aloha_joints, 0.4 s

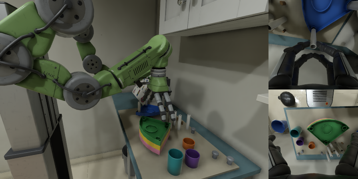R joints -16 -51 96 73 105 165 30, 371 -117 227, 0 0 -100, 0 100 0, 126, tips 18 -101 127, 18 102 129, -18 102 129, -18 -102 129. L joints 4 12 24 78 137 120 54, 613 244 143, 30 5 -95, -17 99 0, 11, tips 19 13 146, 18 -14 146, -18 -6 143, -18 5 143. Torso joints 838. Base. Camera 147 -586 478, 25 92 -29, 96 -26 0
[0.074, 0.213, 0.426, 1.370, 2.397, 2.099, 0.942, 0.09, 0.019, 0.013, 0.146, 0.018, -0.014, 0.146, -0.018, -0.006, 0.143, -0.018, 0.005, 0.143, -0.271, -0.893, 1.681, 1.277, 1.827, 2.880, 0.528, 1.00, 0.018, -0.101, 0.127, 0.018, 0.102, 0.129, -0.018, 0.102, 0.129, -0.018, -0.102, 0.129, 0.838, 0.000, 0.000, 0.000]

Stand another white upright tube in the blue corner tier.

[0.076, 0.214, 0.420, 1.369, 2.407, 2.089, 0.948, 0.00, 0.019, 0.000, 0.140, 0.019, 0.005, 0.138, -0.018, 0.004, 0.138, -0.018, -0.005, 0.138, -0.271, -0.893, 1.681, 1.277, 1.828, 2.880, 0.528, 1.00, 0.018, -0.101, 0.127, 0.018, 0.102, 0.129, -0.018, 0.102, 0.129, -0.018, -0.102, 0.129, 0.838, 0.000, 0.000, 0.000]
